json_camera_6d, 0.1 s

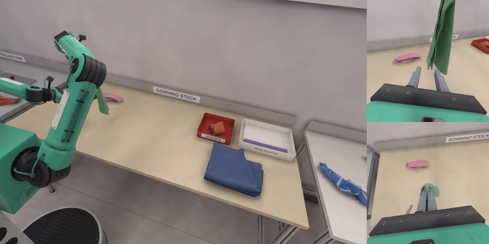R -549 -310 1105, 4 35 94, 98 17 -10, 3. L -658 -164 1175, 54 -11 84, 73 56 -39, 36. Base. Camera 901, 7 -78 -62
{"right": {"position": [-0.549, -0.310, 1.105], "rotation": [0.200, -0.921, 0.336, 0.979, 0.175, -0.104], "gripper": 0.003}, "left": {"position": [-0.658, -0.164, 1.175], "rotation": [0.420, -0.823, -0.382, 0.732, 0.556, -0.394], "gripper": 0.036}, "base": [0.000, 0.000, 0.000]}

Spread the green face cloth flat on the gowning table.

{"right": {"position": [-0.549, -0.311, 1.105], "rotation": [0.202, -0.920, 0.335, 0.979, 0.176, -0.106], "gripper": 0.002}, "left": {"position": [-0.658, -0.164, 1.174], "rotation": [0.421, -0.823, -0.382, 0.732, 0.556, -0.394], "gripper": 0.036}, "base": [0.000, 0.000, 0.000]}
